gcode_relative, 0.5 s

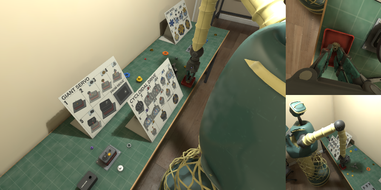R 559 -326 34, 0 0 -100, 92 40 0, 16. Base. Camera 0 493 880, 55 -39 -74, -58 -81 -1

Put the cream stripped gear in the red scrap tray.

G91 G1 X0.6 Y0.2 Z-5.2 A0.0 B0.0 C0.0 S0.0
